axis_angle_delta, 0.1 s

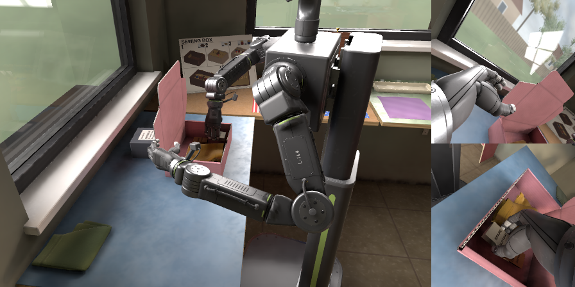R 374 -102 51, 6 -23 -97, -24 94 -24, 31, tips 13 17 105, 18 61 106, 3 60 105, -11 60 102, -23 57 92. L 374 274 221, 41 -91 -10, -91 -40 -9, 42, tips 13 -12 104, 18 -67 106, 4 -67 105, -11 -67 102, -23 -69 92. Base. Camera -118 1001 753, 35 -78 -52, -91 -41 -1

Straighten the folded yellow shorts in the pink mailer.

right position: 0.0 0.1 -0.8; rotation: 0.48 -0.61 0.63 0.1; gripper: 1.7; thumb: 0.1 1.3 -0.3; index: 0.0 -0.7 -0.1; middle: 0.0 -0.5 -0.2; ring: 0.0 -0.1 0.0; little: 0.0 0.0 0.0
left position: 0.8 0.6 0.1; rotation: -0.76 0.24 0.60 5.8; gripper: 4.3; thumb: 0.0 0.0 0.0; index: 0.0 0.0 0.0; middle: 0.0 0.0 0.0; ring: 0.0 0.0 0.0; little: 0.0 0.0 0.0
base: 0.0 0.0 0.0
